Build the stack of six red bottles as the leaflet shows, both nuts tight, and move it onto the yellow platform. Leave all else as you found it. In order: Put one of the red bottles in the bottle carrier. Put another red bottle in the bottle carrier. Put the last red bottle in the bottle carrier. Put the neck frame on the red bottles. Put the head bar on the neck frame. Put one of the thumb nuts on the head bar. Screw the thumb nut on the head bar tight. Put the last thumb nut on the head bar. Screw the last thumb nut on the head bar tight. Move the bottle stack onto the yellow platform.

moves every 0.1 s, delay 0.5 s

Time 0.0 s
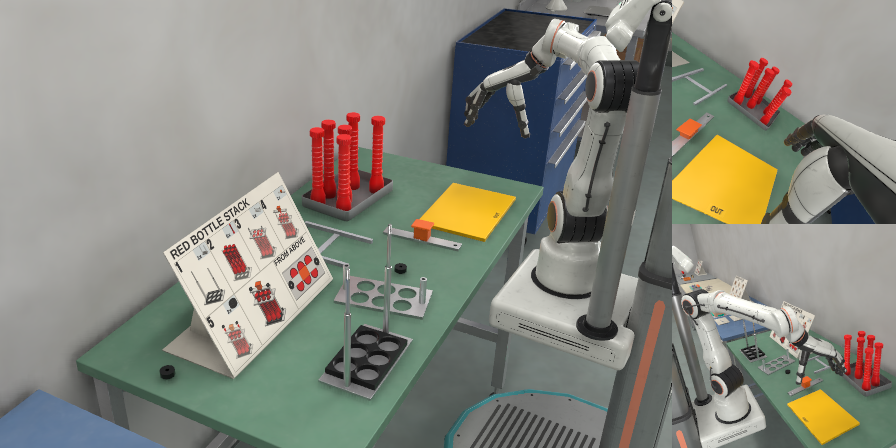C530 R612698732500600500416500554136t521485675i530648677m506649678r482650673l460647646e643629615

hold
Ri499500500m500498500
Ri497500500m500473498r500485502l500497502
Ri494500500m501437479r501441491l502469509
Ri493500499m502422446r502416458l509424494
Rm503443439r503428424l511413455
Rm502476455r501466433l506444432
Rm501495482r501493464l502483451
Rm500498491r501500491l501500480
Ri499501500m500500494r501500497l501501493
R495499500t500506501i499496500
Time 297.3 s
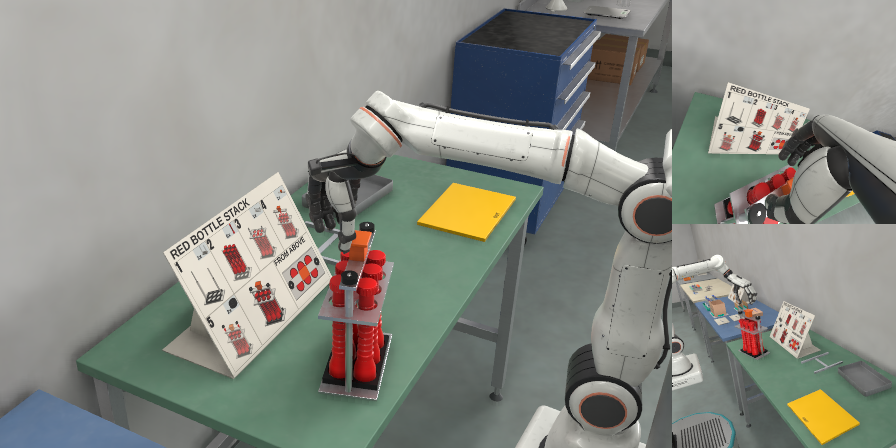C530 R501675549500600500455500589064t521524676i530610678m506611678r483612673l461615655e617627489

B513435499
B512438499
B512441499
B510448499
B509455500
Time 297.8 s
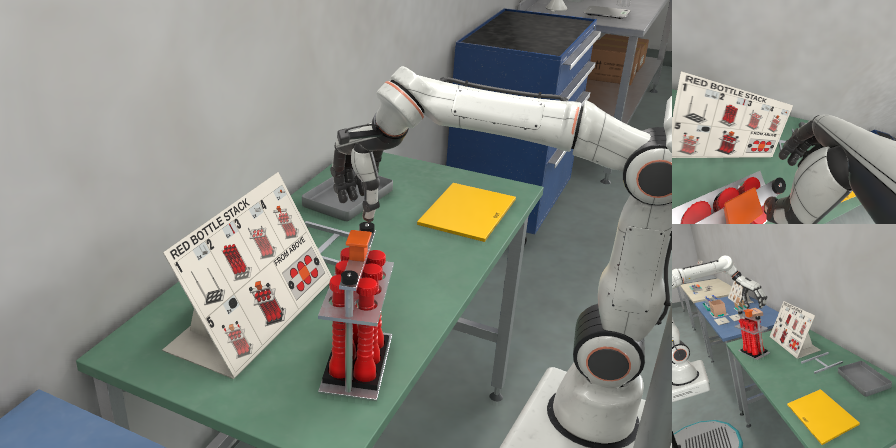C530 R513675579500600500455500589067t521522676i530611678m506611678r483612673l461615655e629627519

B507464500
B505473500
B503483500
hold
hold
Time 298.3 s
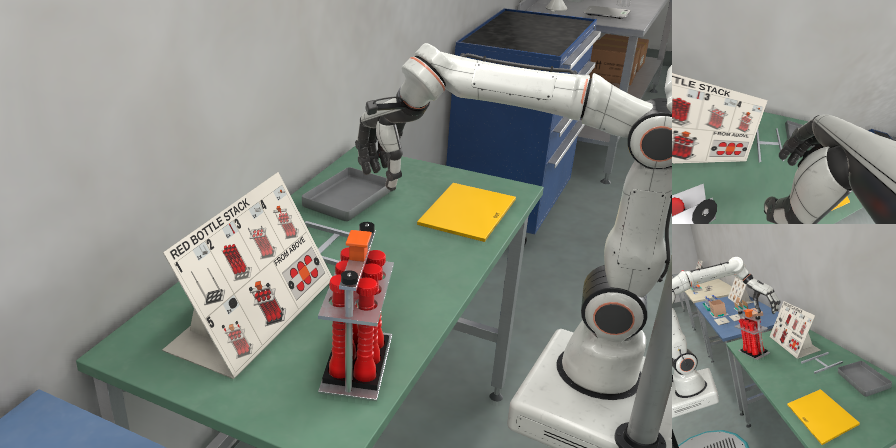C530 R526675611500600500456500590067t521522676i530611678m506611678r483612673l461615655e642627551

hold
hold
hold
hold
hold
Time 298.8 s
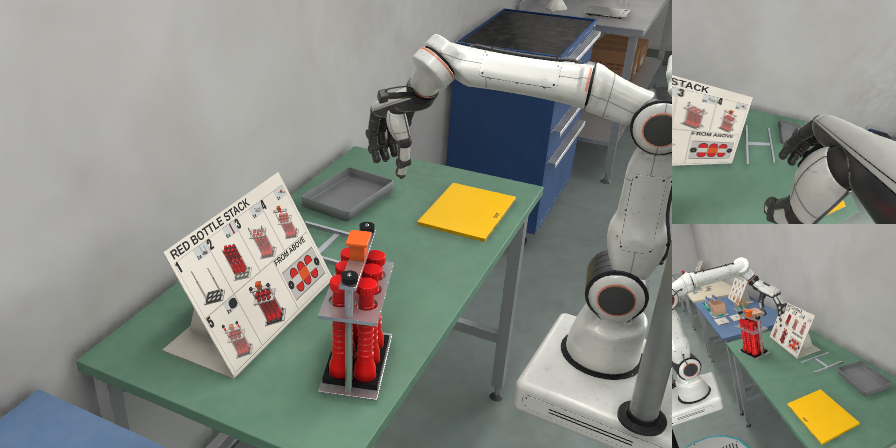C530 R531675624500600500456500590067t521522676i530611678m506611678r483612673l461615655e647627563

R500499493500498500500
R498499484500496500500
R494498470500491500500
R491498459500486500500
R490498455500483500500
R489498458499482500500
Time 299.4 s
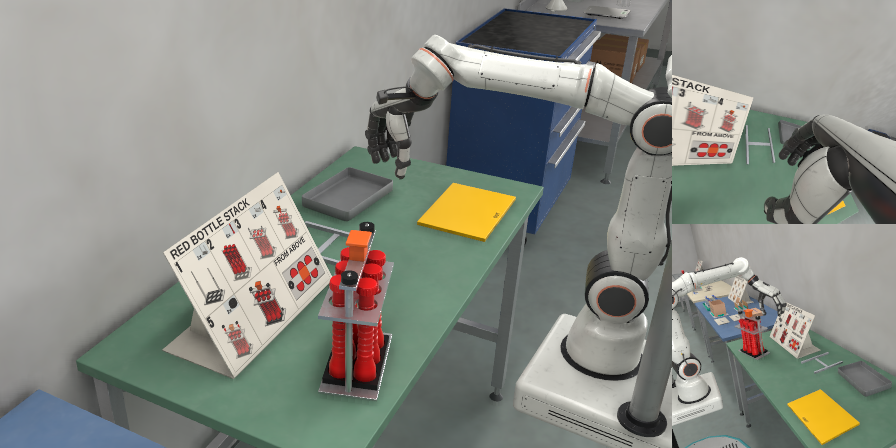C530 R531675623500600500456500590067t521522676i530611678m506611678r483612673l461615655e646627562

R489498462499482501500
R489499464499482501500
R489501464499481501500
R489502465498481501500
R488503465498482500500
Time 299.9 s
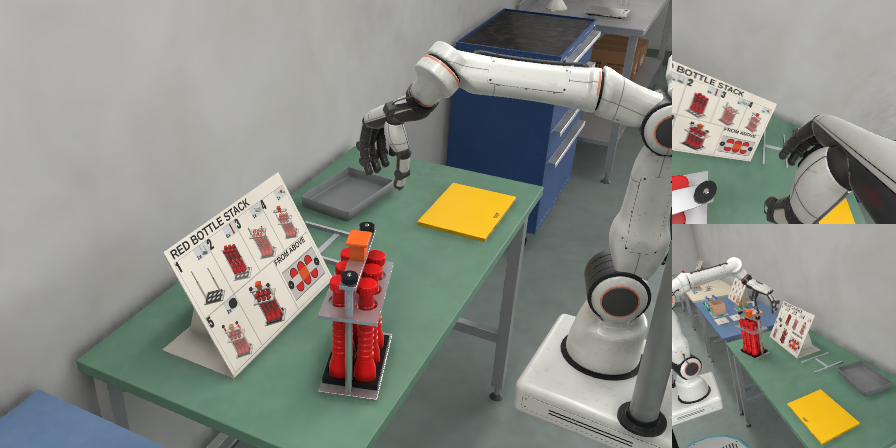C530 R527674606501600501439500579067t521522676i530611678m506611678r483612673l461615655e651627562

R488503464499482500500
R488504462499483501500
R490505462498485501500
R492506467498488501500
R493506475499491501500
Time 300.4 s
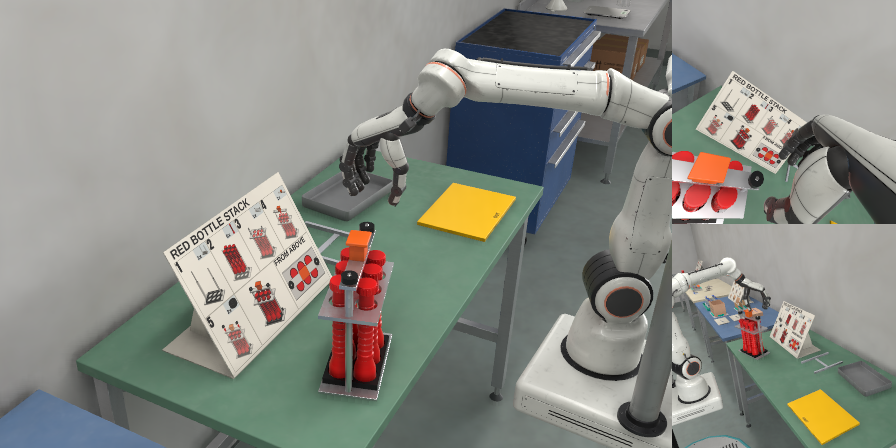C530 R520674585500600501415500553067t521522676i530611678m506611678r483612673l461615655e652627563

R495505484499495501500
R497504492499497501500
hold
R501500500499500500500
R501499501
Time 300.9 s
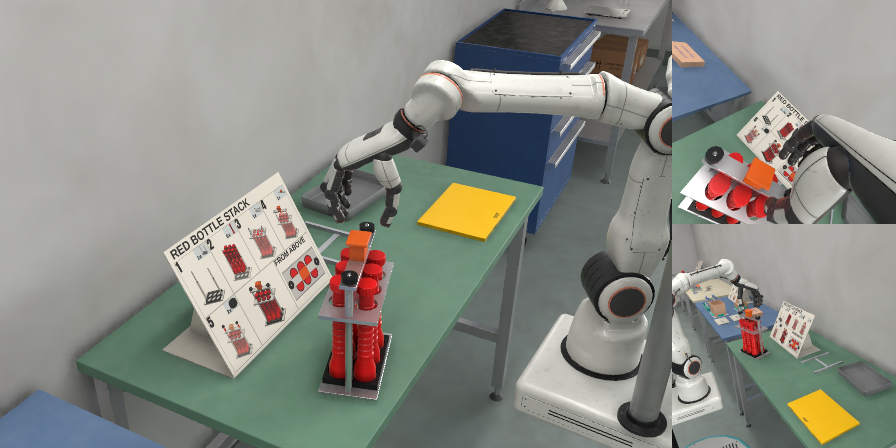C530 R514677565500600501404500526067t521522676i530611678m506611678r483612673l461615655e649627564

hold
hold
hold
R501506500
R501513500
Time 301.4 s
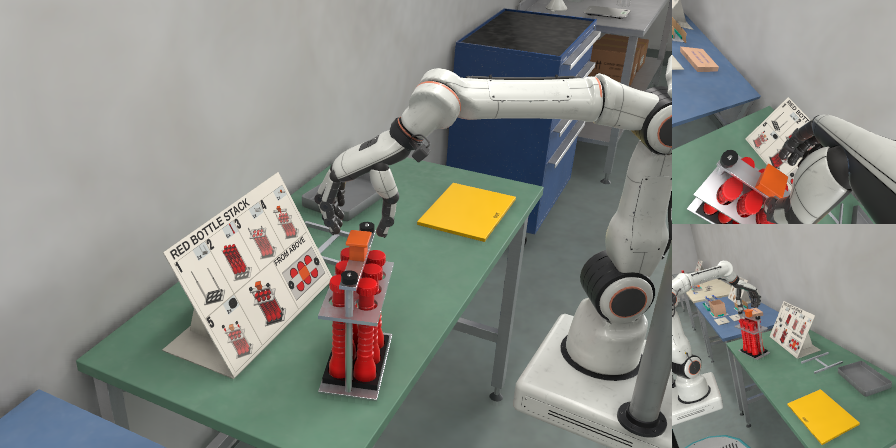C530 R512679560500600501402500521067t521522676i530611678m506611678r483612673l461615655e648627564

R501516500
R501516500
R501512500
R501507501
R501503501
hold
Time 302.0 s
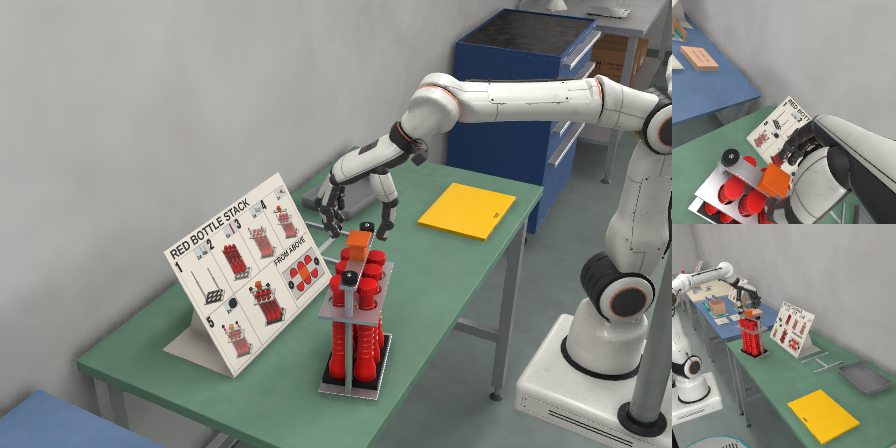C530 R512682560500600500402500521067t521522676i530611678m506611678r483612673l461615655e648627564

hold
hold
hold
hold
R501499502
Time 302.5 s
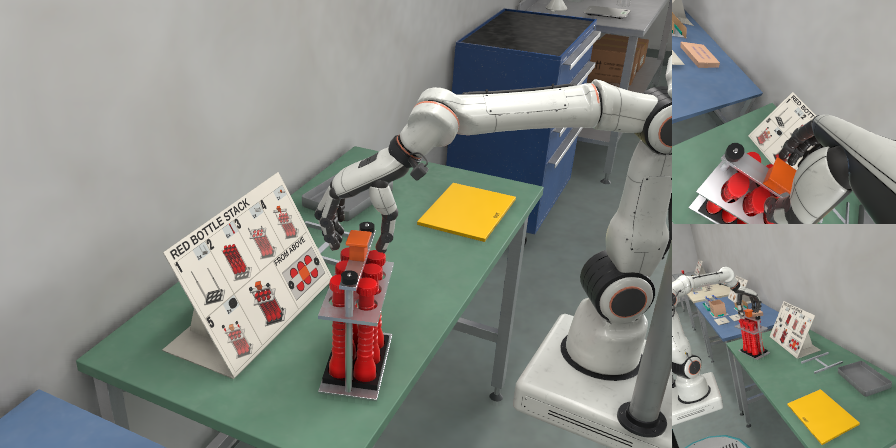C530 R512688560500600500402500521067t521522676i530611678m506611678r483612673l461615655e649627564

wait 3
R501499500t500505500i500495500m500495500r500495500l500496500
hold
Ri500495500m500495500r500495500l500496500
Rt500504500i500494500m500495500r500495500l500496500
Ri500494500m500495500r500495500l500496500
Rt500503500i500494500m500495500r500495500l500496500
Rt500503500i500494500m500495500r500495500l500496500
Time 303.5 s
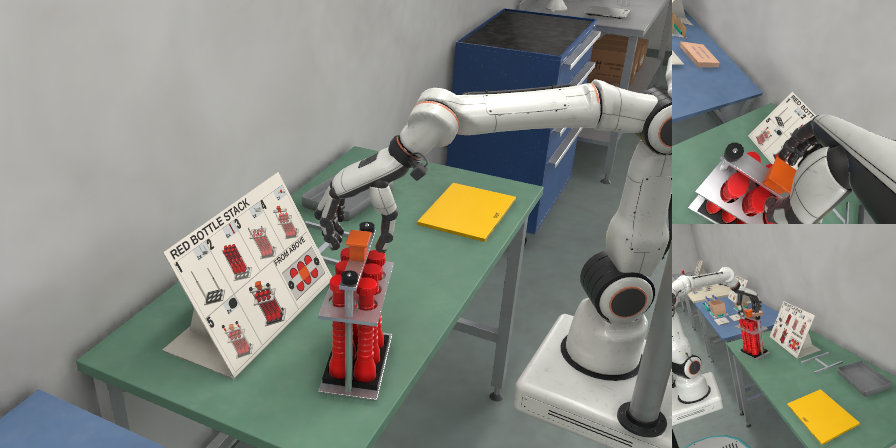C530 R512688560500600500402500521067t521522676i530611678m506611678r483612673l461615655e649627564

Rt500504500i500494500m500495500r500495500l500496500
Ri500494500m500495500r500495500l500495500
Rt500504500i500494500m500495500r500495500l500495500
Rt500504500i500494500m500495500r500495500l500495500
Rt500504500i500494500m500495500r500495500l500495500
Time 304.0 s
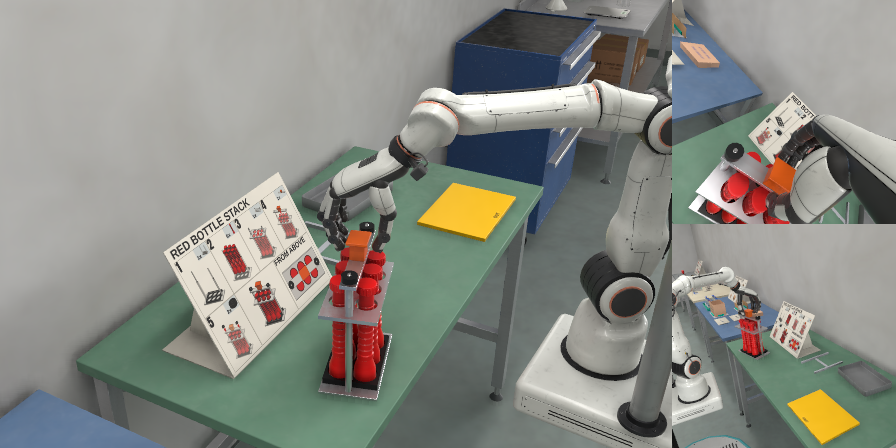C530 R512688560500600500402500521051t521529676i530601678m506603678r483603673l461608655e649627564

Rt500504500i500494500m500495500r500495500l500495500
Rt500504500i500499499m500495500r500495500l500494500
Rt500504500i500500499m499495500r500495500l501494500
Rt500501500i500496499m499500500r500494500l501493500
Rt501511497i500489498m500497498r500494500l500493500
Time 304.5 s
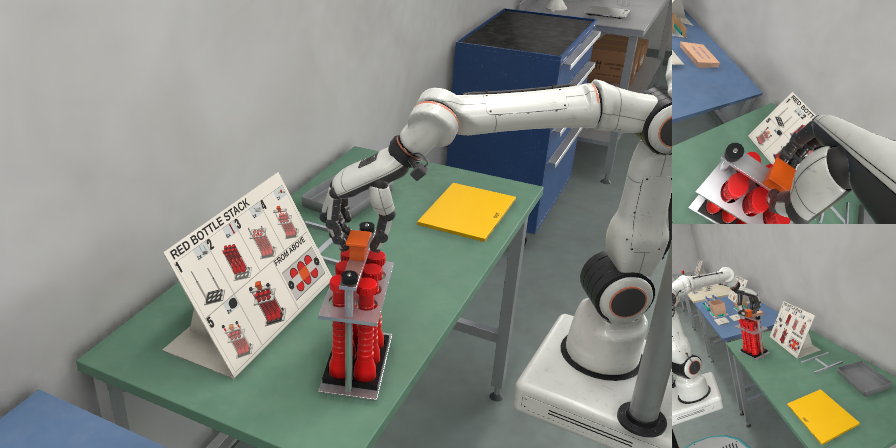C530 R512688560500600500402500521037t521534676i530591678m506594678r483595673l461600655e649627564

Rt502522494i499484496m501494497
Rt503530490i499480493m501491496
Ri499481494
Rt502529491i499480494m500491497r500499500l500499500
hold
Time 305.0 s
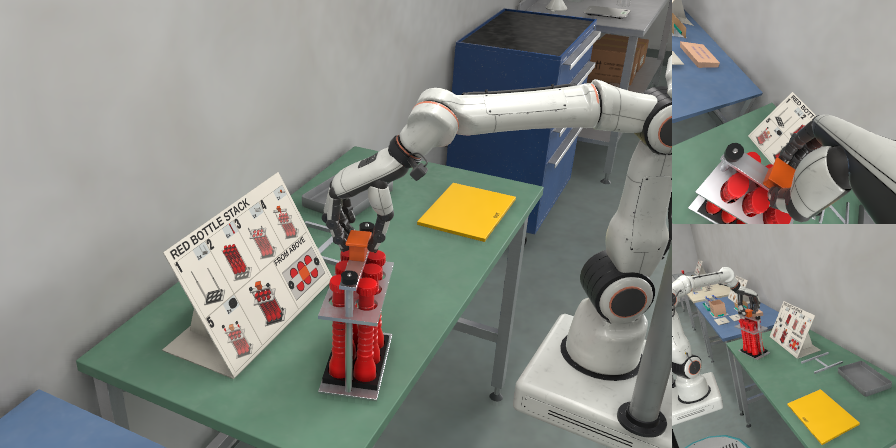C530 R512688560500600500402500521030t521538677i530590678m505589679r483587673l461591655e649627564

hold
hold
hold
hold
hold
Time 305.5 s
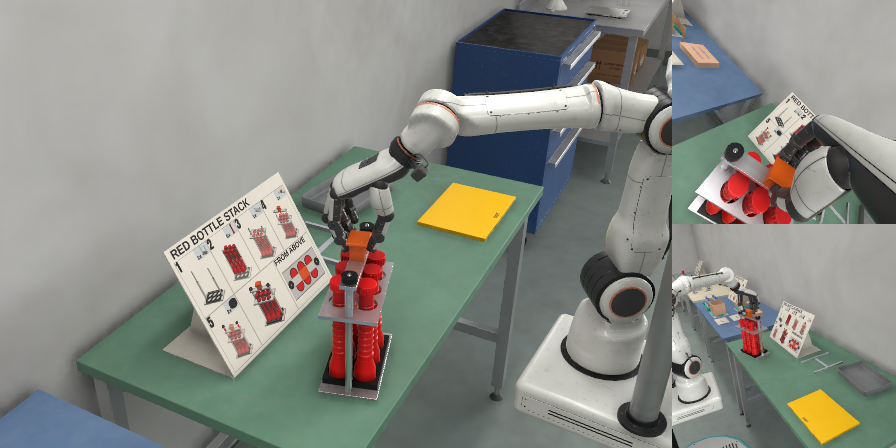C530 R512688560499600500402499521026t522541676i530588678m506589677r483583673l460586655e649627564

R502498501
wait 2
R501496501
R501494501
R502491501
R502487501
R502482501
R502478501
R502477500
R501473500
R501477500
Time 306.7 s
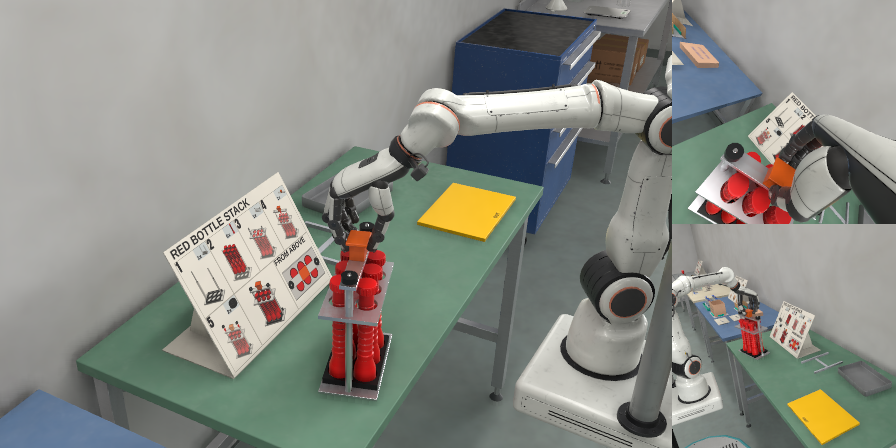C530 R512688560500600500402500521027t522541676i530588679m506589678r483582673l460585655e649627564

R501484500
hold
R502493500
hold
hold
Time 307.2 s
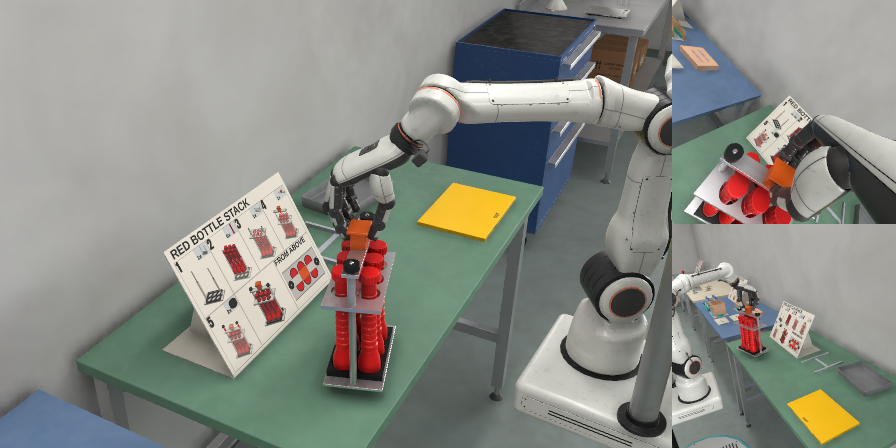C530 R512680560500600500402500521026t521541676i530589679m506589678r483582673l460585655e649627564

hold
hold
hold
hold
hold
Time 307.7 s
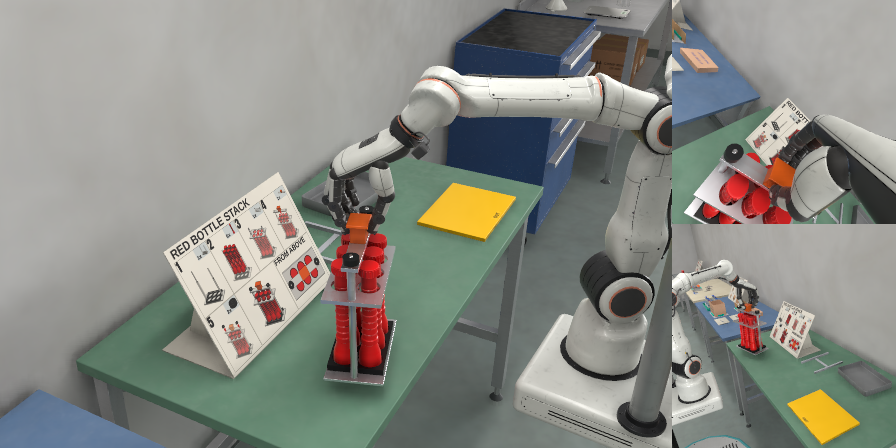C530 R512678560500600500402500521026t521541676i530589679m506589678r483582673l460585655e648627564

hold
hold
hold
hold
R503493503
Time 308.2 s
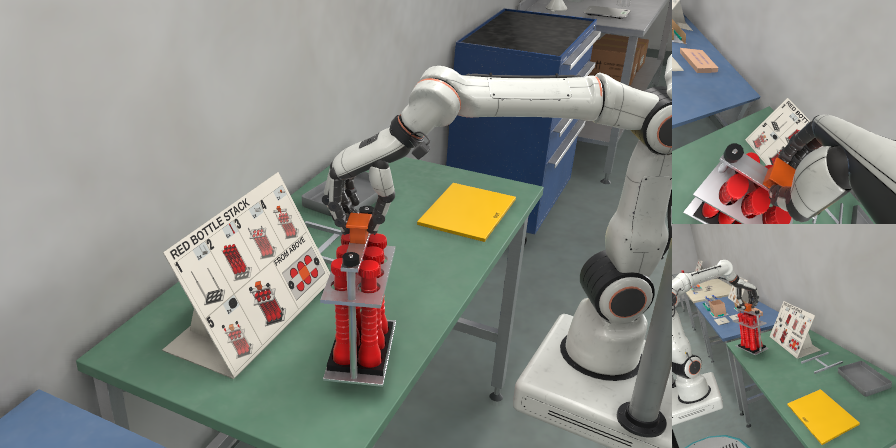C530 R512678560500600500402500521026t521541676i530589679m506589678r483582673l460585655e648627564

R505493506
R507493511
R508493515
R511492521
R514492526
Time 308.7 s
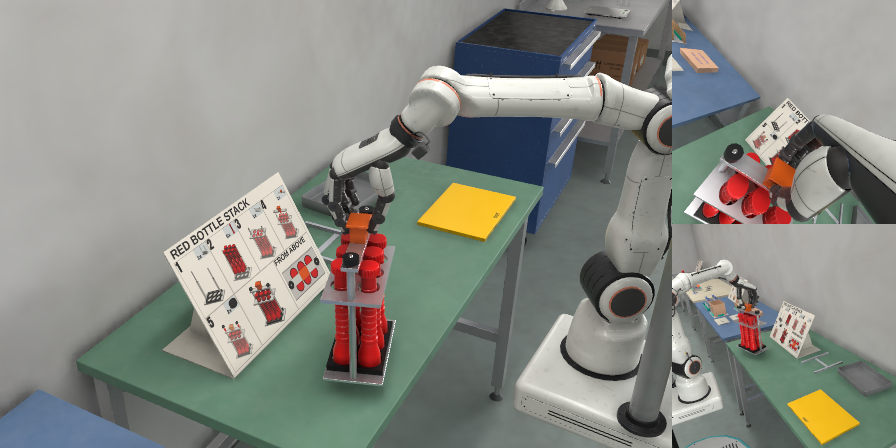C530 R512678560500600500402500521026t521541676i530589679m506589678r483582673l460585655e648627564

R517493532
R519493536
R521493542t503529490i499479493m500490496r500497500l501497500
R523493546
R523493548
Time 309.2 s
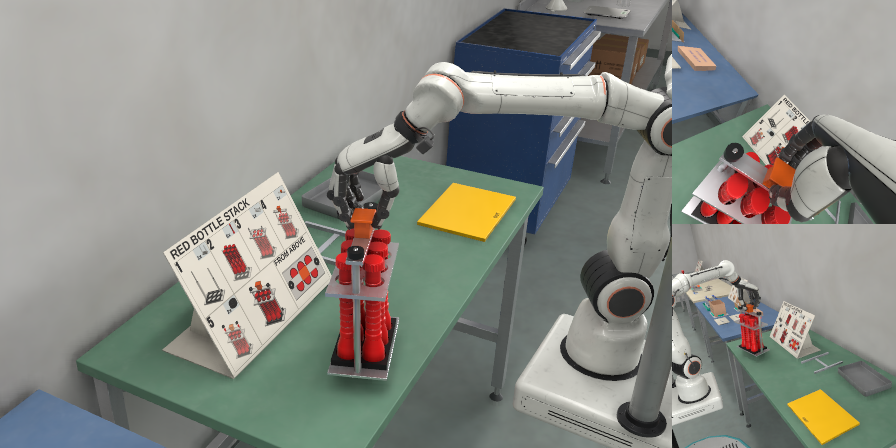C530 R515678567500600500402500521026t521541676i530589679m506589678r483582673l460585655e652627563

R524492547t502530490m501490497
R524492547500502499500l500499500
R524492547t502531490i499479493m501489497r500499500
R524493547501502499500i499478493m500489496l500499500
R525492546501503499500l500499500
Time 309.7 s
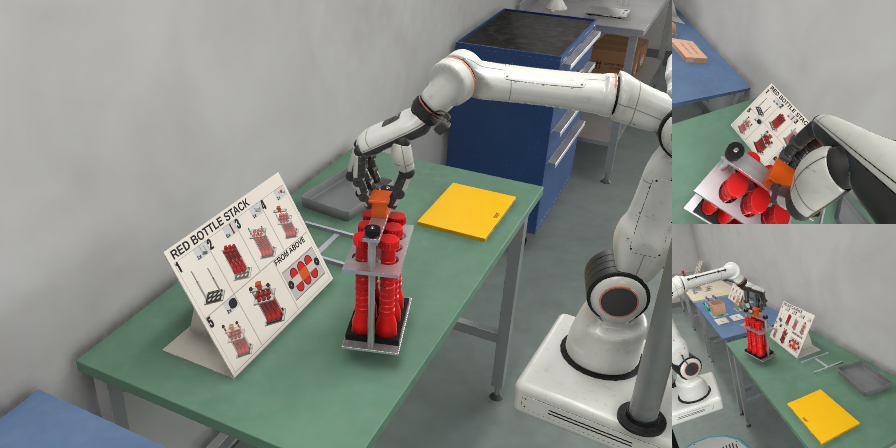C530 R525678588499600500402499521023t522543676i530586679m505588678r483580673l461583655e658628560

R526493545501504499500t502532489m500488495r500499500l500498500
R526493544501504499500i498479492r500498500
R525494543500504499500t503533489i497478492m501488496
R524493543500504500500l500499500
R524492543501504499500
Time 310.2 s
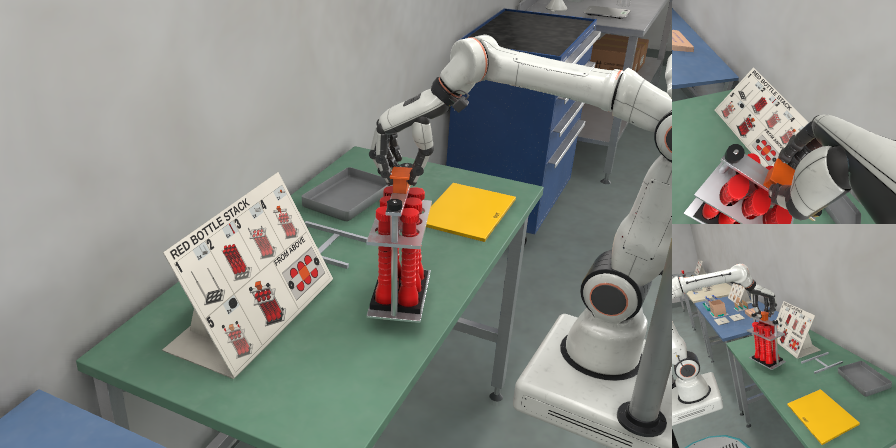C530 R536677611499600499403499522023t522542676i531586679m506587679r483579673l461582655e656628555

R526492545501504499500i499477492m500487495l500499500
R526493545501504499500t502534488
R526495545500504499500r500499500l500499500
R525494543500504499500i499477492
R524494542501504499500
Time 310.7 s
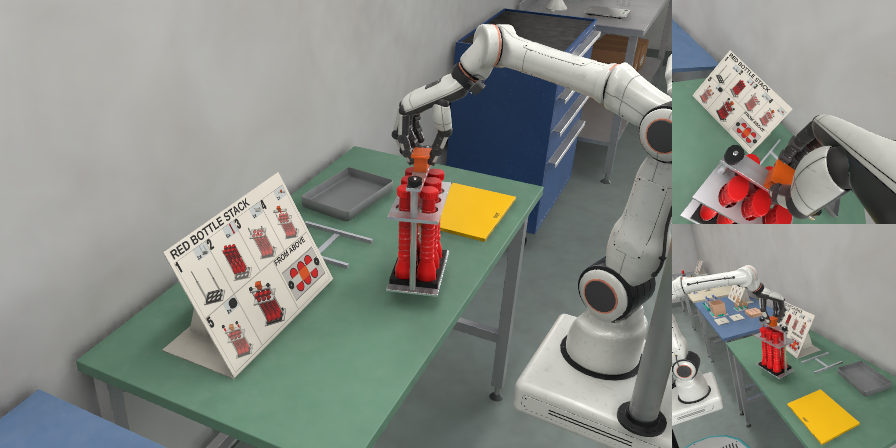C530 R549677636499600500404499529021t521543677i530585679m506587679r482576673l461580655e650627555

R523493542501504500500
R523494543500504500500i498476491m501487495
R524494545500504499500
R523494544501503499500
R523493544501503500500t503535488l500499500
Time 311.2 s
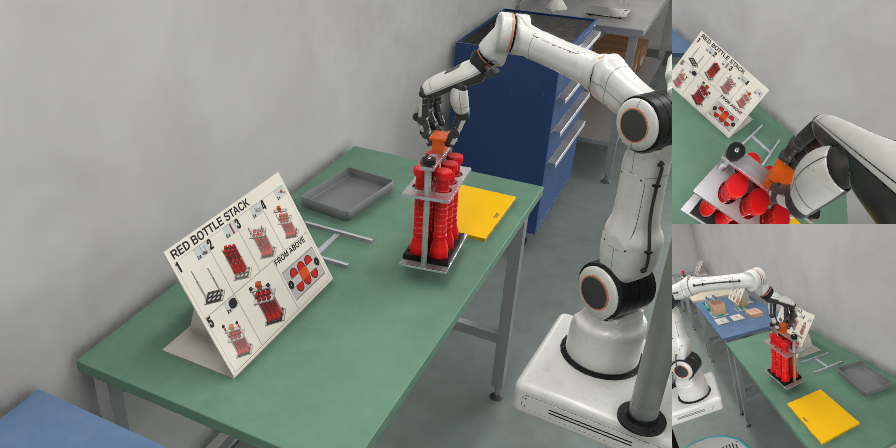C530 R564676663498600500407498536022t523542677i530586680m505586679r482575672l461578655e643627564

R523493543501503500500t503535488
R523494543501503499500
R523495542501503500500
R522495539501503500500
R521493535
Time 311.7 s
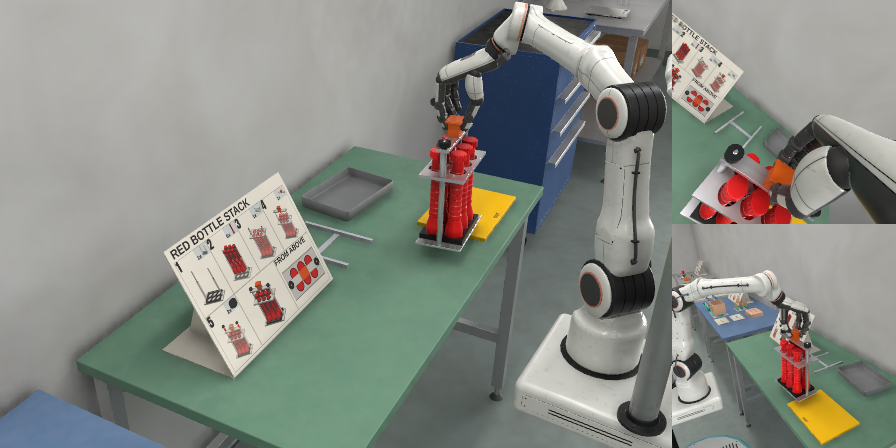C530 R577677688498600501409498542021t522542677i531584680m505585679r482575673l461578655e639628580

R518493530
R515493525501501500500
R512494519i497477492m501487495r500499500
R509493514
R505494508
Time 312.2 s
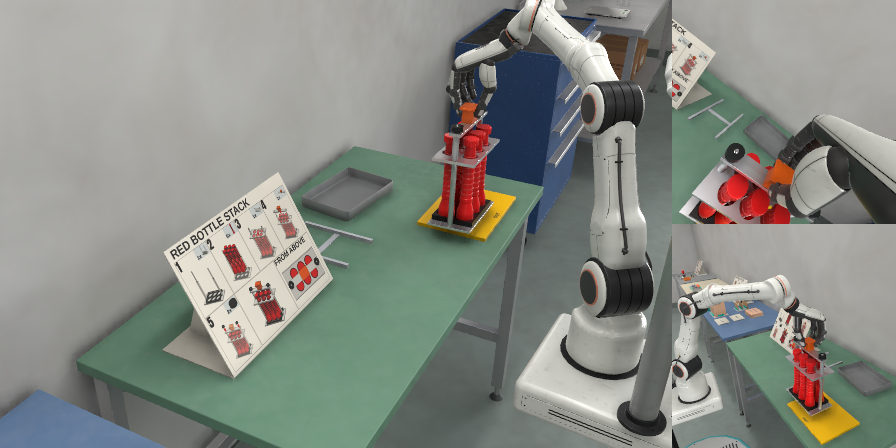C530 R589678713498600501412497547021t522542677i531584679m505585679r482574672l461577655e638635600

R502494503
R501493500
hold
hold
R500493497
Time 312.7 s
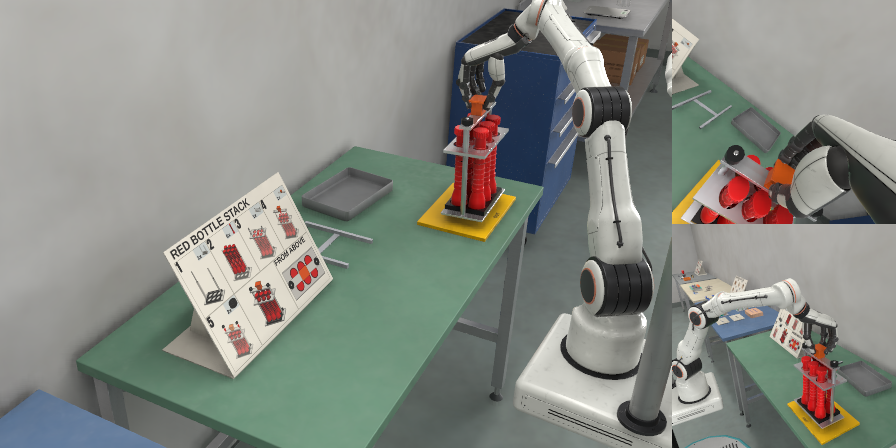C530 R597678727498600502412497548021t522542677i530585680m506585679r482574673l461577655e639643615

hold
hold
hold
hold
R500493497499500500500
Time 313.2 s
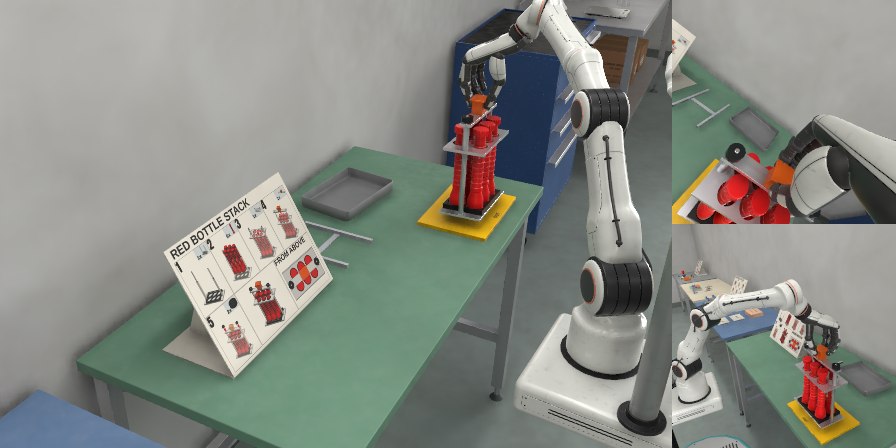C530 R598679729498600502412497548021t522542677i530585680m506585679r482574673l461577655e639644616

hold
hold
hold
R501492496
R500492495501500500500
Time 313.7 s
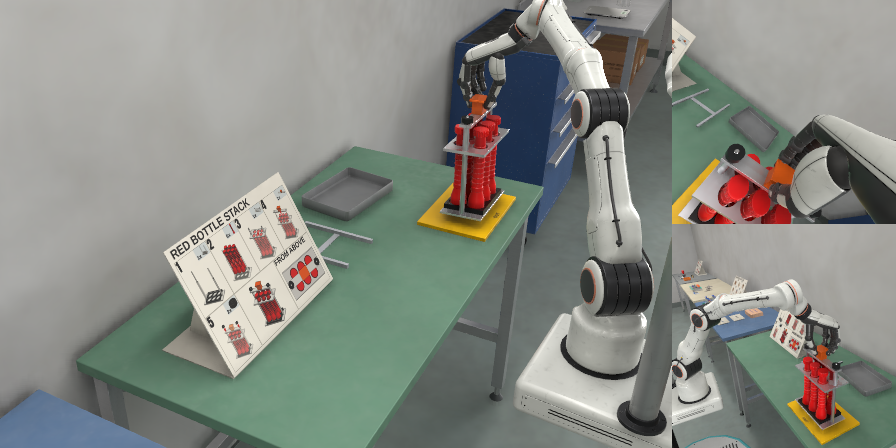C530 R597679729498600503412497548021t522542677i530585680m506585679r482574673l461577655e639644616

R499492494503499500500
R498492493504499500500
R499492494504499501500
R500492495
R501492496501500500500
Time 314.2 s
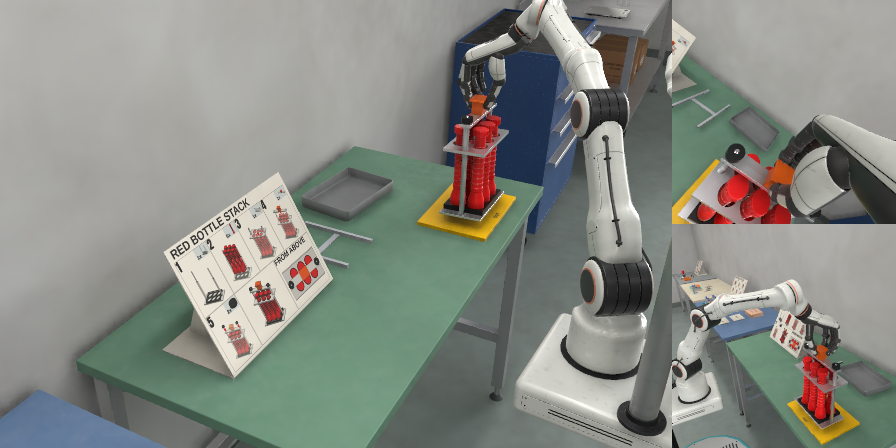C530 R597679729498600502412497548021t522542677i530585680m506585679r482574673l461577655e639644616

R500493497
hold
hold
hold
hold
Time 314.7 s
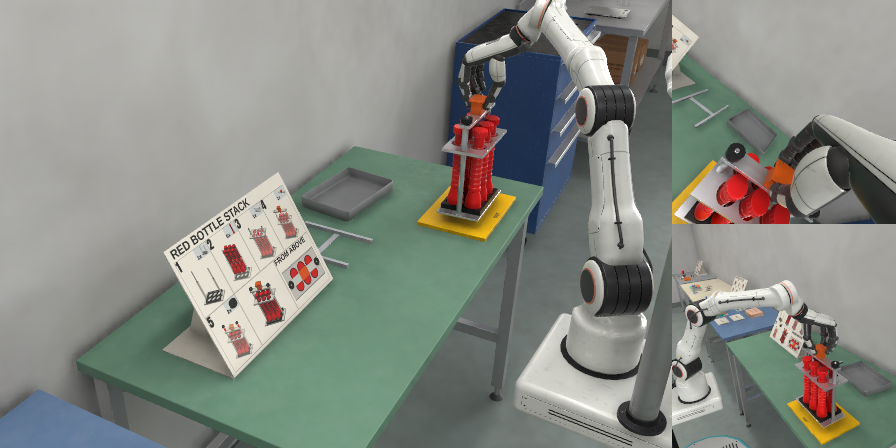C530 R597678727496600508412493547021t522543677i530585680m506585680r482574673l461577655e639640611

R500492496
R500492495
R500492495
hold
hold
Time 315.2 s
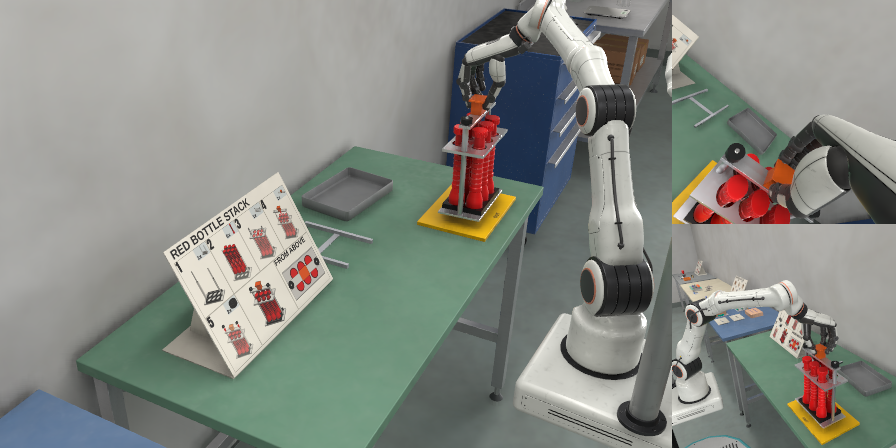C530 R597678727497600508412493547021t522543677i530585680m506585679r482574673l461577655e639640610

hold
hold
hold
hold
hold
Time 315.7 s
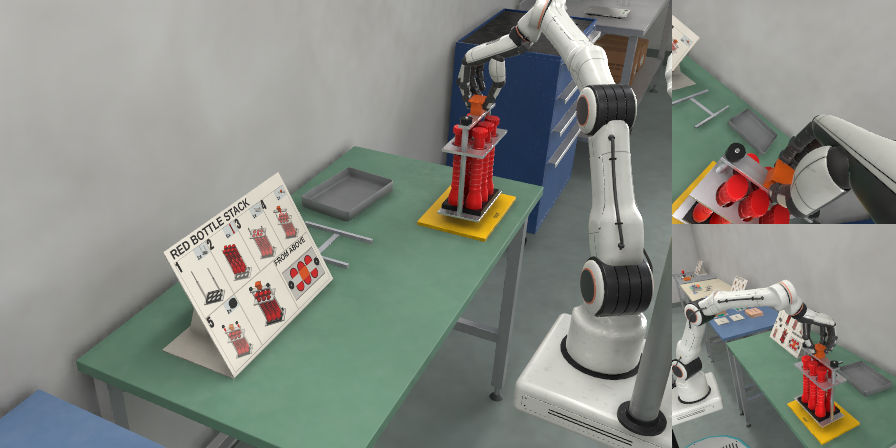C530 R596678726496600508412493547021t522543677i530585680m506585680r482574673l461577655e639640610

hold
hold
hold
hold
R500495499
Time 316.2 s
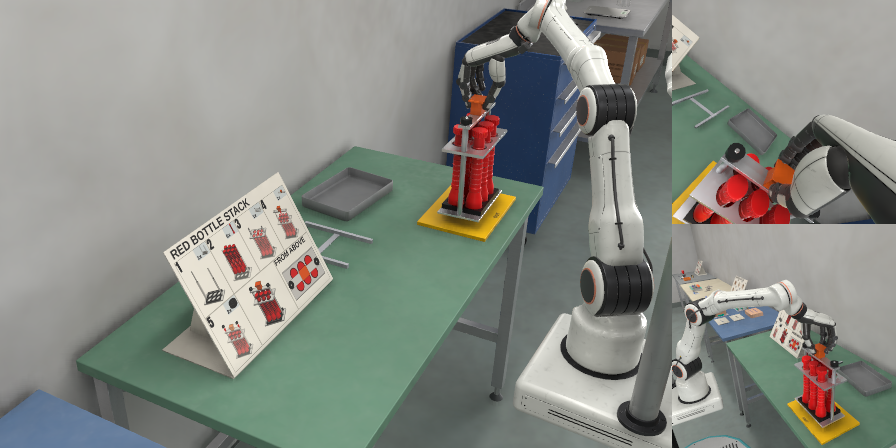C530 R596678726496600508412493547021t522543677i530585680m506585679r482574673l461577655e639640610

R500497501
R500500503
R500502503
R500503502
R501503499
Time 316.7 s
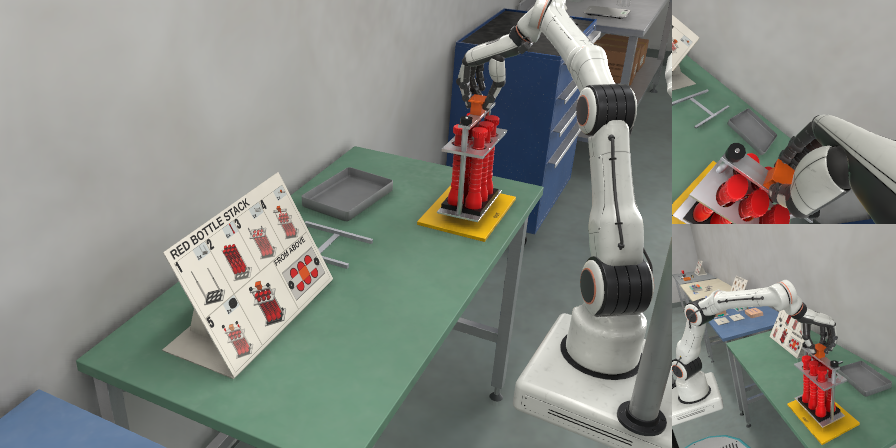C530 R596678726496600508412493547021t522543677i530585680m506585679r482574673l461577655e639640610

R501499496
R501496494
R501495494
R501496494
R501496495
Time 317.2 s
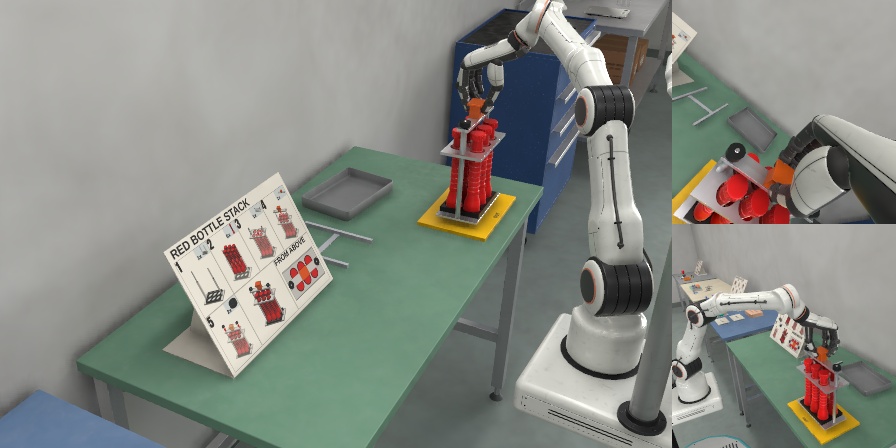C530 R596682729496600508412493547021t522543677i530585680m506585679r482574673l461577655e639641611

R501496495
hold
hold
hold
R499501498t501518495i500487496m500494497
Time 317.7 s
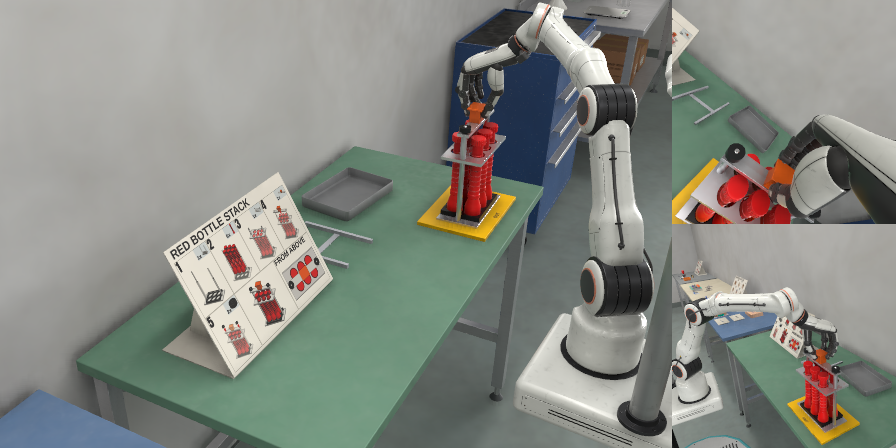C530 R596684727496600508412493547021t522543677i530585680m506585679r482574673l461577655e639639609

Rt501500500i500499500m500499500
Rt500499500i500501500m500501500r500501500l500501500
R499499497t500499500i499502500m500502500r500503500l500502500
Ri500502500m500503500r500504500l500503500
R499498497t500499500i500503500m500503500r500504500l500504500
R499490498t500496499i500512499m500509499r499515501l501509500
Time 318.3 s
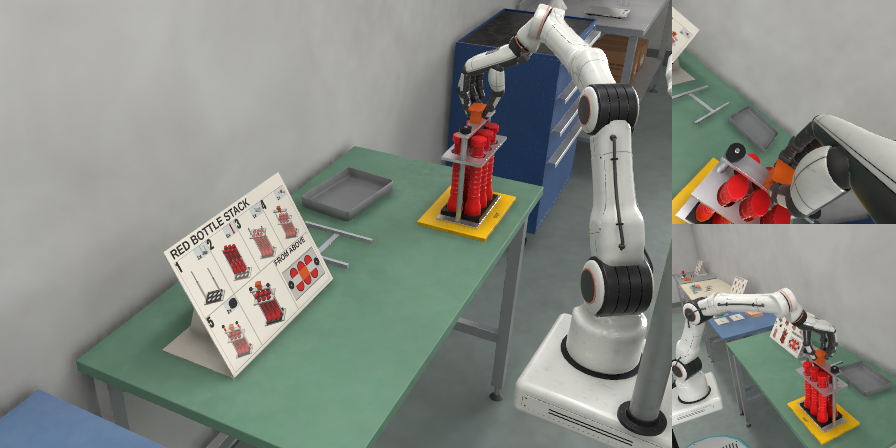C530 R597685727496600509412493547021t522542677i530585680m506584679r482573672l461577655e640639608

R500481497t499491499i499510497m501511499r500522500l499520500
R502468491t499487498i499513496m501513498r499531500l500522500
R505461484500500500500t499482498i500516498m500518498r501525499l498523500
R508459477t500484499i501517500m500517499r501516500l501517499
R510464474t500491500i501513501m499513500r501510500l501516500
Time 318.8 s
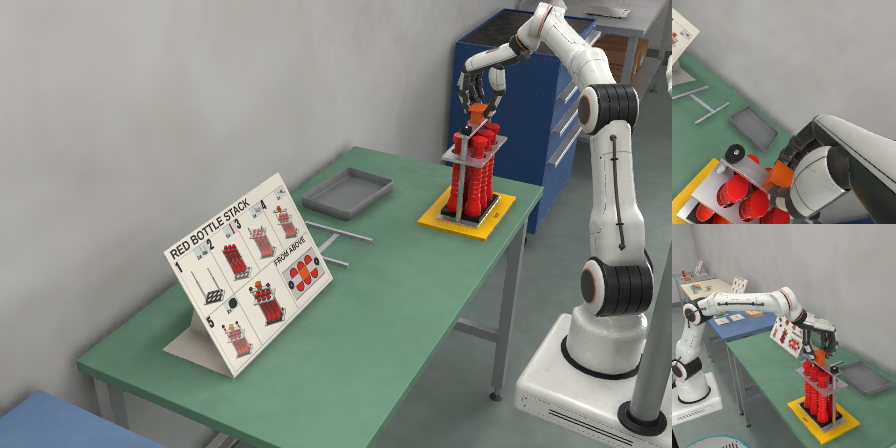C530 R597683727496600508412493547031t522537678i530590680m505589680r482578672l461581655e639639608

R508470476t500499501
R506477482t500502501l500506500
R505485488
R503492493
R501497497
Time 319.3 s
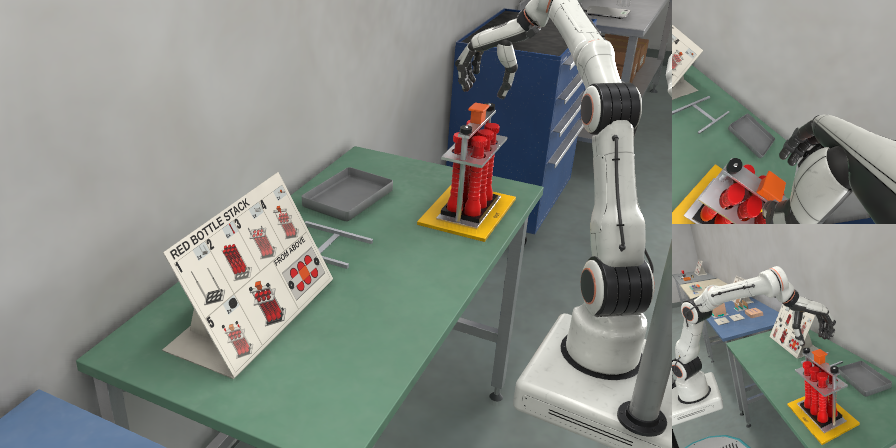C530 R599665719496600509412492547076t521515676i530613677m506613677r483613672l460612655e640638606

hold
R500500499
hold
hold
hold
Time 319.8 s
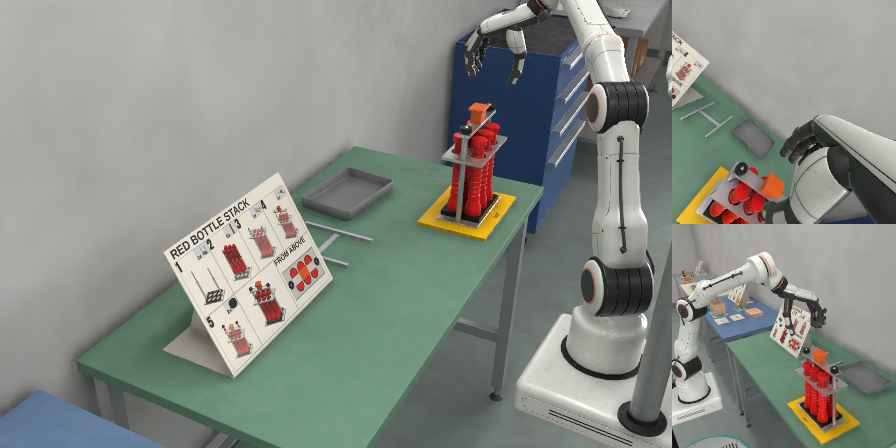C530 R601655712496600509412492547079t521516677i530617678m505617678r482618673l461621655e641635601

hold
R501500500
hold
hold
hold
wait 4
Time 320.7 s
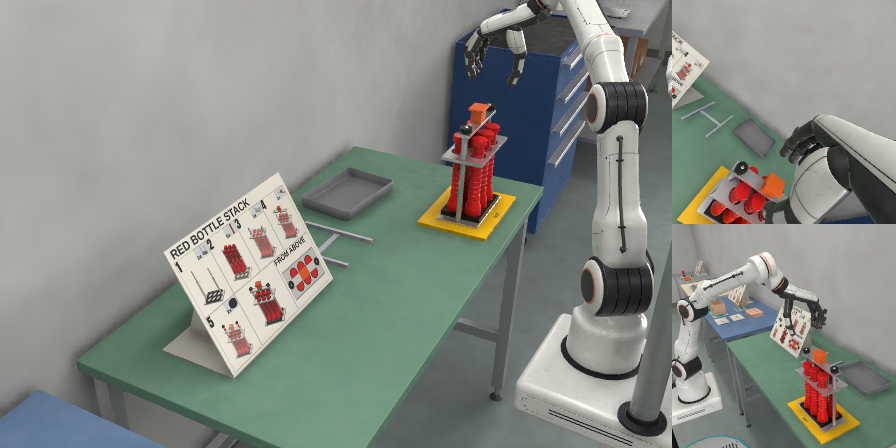C530 R602656713496600508412493547079t521516677i530617678m505617678r482618673l461621655e641636602

hold
hold
hold
hold
hold
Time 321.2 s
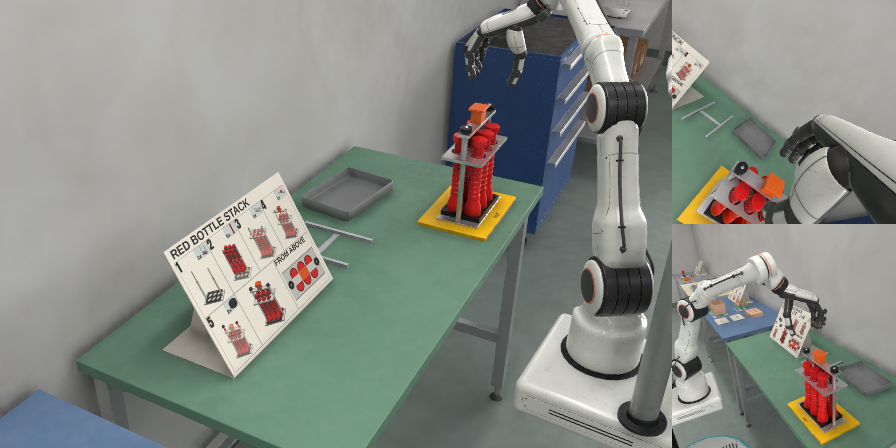C530 R602655713496600508412493547079t521516677i530617678m505617678r482618673l461621655e641636602

hold
hold
hold
hold
hold
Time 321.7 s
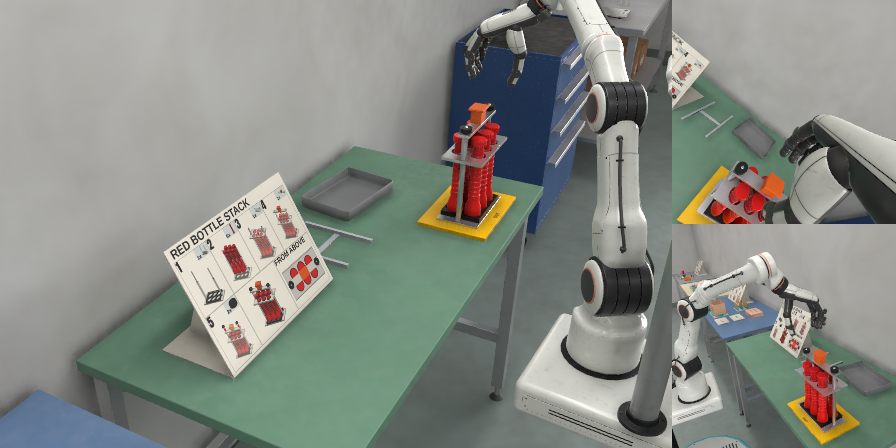C530 R602655713496600508412493547079t521516677i530617678m505617678r482618673l461621655e641636602

done
